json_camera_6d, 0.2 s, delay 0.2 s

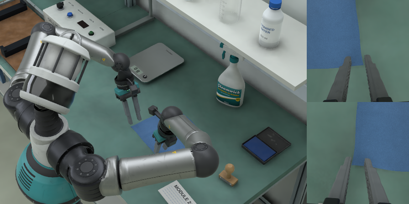R 26 162 1768, -14 50 85, 84 -39 37, 25. L -69 62 1869, 20 87 45, -85 39 -37, 25. Camera 1412, -2 -71 -71
{"right": {"position": [0.026, 0.162, 1.768], "rotation": [-0.517, -0.771, 0.372, 0.844, -0.389, 0.368], "gripper": 0.025}, "left": {"position": [-0.069, 0.062, 1.869], "rotation": [0.495, 0.307, -0.813, -0.845, 0.386, -0.369], "gripper": 0.025}}

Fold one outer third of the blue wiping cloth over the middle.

{"right": {"position": [0.031, 0.181, 1.797], "rotation": [-0.520, -0.770, 0.370, 0.843, -0.392, 0.368], "gripper": 0.025}, "left": {"position": [-0.061, 0.083, 1.896], "rotation": [0.494, 0.308, -0.813, -0.846, 0.385, -0.369], "gripper": 0.025}}
